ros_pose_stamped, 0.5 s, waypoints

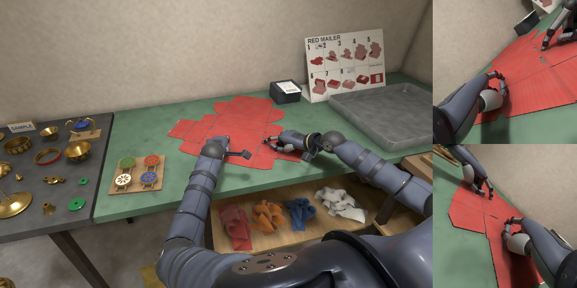R 669 -79 824, 35 22 -91, 78 47 41, 0, tips 33 80 94, 29 111 121, 5 40 64, -10 38 58, -22 37 55. L 703 130 825, 32 -11 -94, -89 29 -34, 0, tips 33 -78 94, 30 -113 117, 5 -41 64, -10 -38 59, -22 -37 54. Base. Camera 11 282 1444, 77 -14 -62, -22 -98 -4
right_pose: {position: {x: 0.6692, y: -0.0785, z: 0.8237}, orientation: {x: 0.479, y: 0.852, z: 0.184, w: 0.102}}
right_gripper: {position: 0.0000}
right_thumb: {thumb_x: 0.0329, thumb_y: 0.0796, thumb_z: 0.0935}
right_index: {index_x: 0.0292, index_y: 0.1109, index_z: 0.1207}
right_middle: {middle_x: 0.0052, middle_y: 0.0402, middle_z: 0.0639}
right_ring: {ring_x: -0.0097, ring_y: 0.0377, ring_z: 0.0584}
right_little: {little_x: -0.0223, little_y: 0.0373, little_z: 0.0546}
left_pose: {position: {x: 0.7026, y: 0.1299, z: 0.8247}, orientation: {x: -0.577, y: 0.798, z: -0.142, w: 0.098}}
left_gripper: {position: 0.0000}
left_thumb: {thumb_x: 0.0326, thumb_y: -0.0784, thumb_z: 0.0937}
left_index: {index_x: 0.0296, index_y: -0.1133, index_z: 0.1174}
left_middle: {middle_x: 0.0052, middle_y: -0.0406, middle_z: 0.0637}
left_ring: {ring_x: -0.0098, ring_y: -0.0377, ring_z: 0.0587}
left_little: {little_x: -0.0220, little_y: -0.0371, little_z: 0.0544}
base: {forward: 0.0000, left: 0.0000, turn_left: 0.000}

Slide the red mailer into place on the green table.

right_pose: {position: {x: 0.6193, y: -0.1044, z: 0.8159}, orientation: {x: 0.505, y: 0.840, z: 0.170, w: 0.105}}
right_thumb: {thumb_x: 0.0327, thumb_y: 0.0728, thumb_z: 0.0991}
right_index: {index_x: 0.0285, index_y: 0.1046, index_z: 0.1228}
right_middle: {middle_x: 0.0052, middle_y: 0.0406, middle_z: 0.0636}
right_ring: {ring_x: -0.0097, ring_y: 0.0377, ring_z: 0.0583}
right_little: {little_x: -0.0222, little_y: 0.0373, little_z: 0.0545}
left_pose: {position: {x: 0.6354, y: 0.1056, z: 0.8243}, orientation: {x: -0.590, y: 0.797, z: -0.108, w: 0.079}}
left_thumb: {thumb_x: 0.0327, thumb_y: -0.0758, thumb_z: 0.0969}
left_index: {index_x: 0.0292, index_y: -0.1080, index_z: 0.1208}
left_middle: {middle_x: 0.0052, middle_y: -0.0406, middle_z: 0.0636}
left_ring: {ring_x: -0.0099, ring_y: -0.0377, ring_z: 0.0585}
left_little: {little_x: -0.0218, little_y: -0.0371, little_z: 0.0544}
base: {forward: -0.0002, left: 0.0000, turn_left: 0.000}
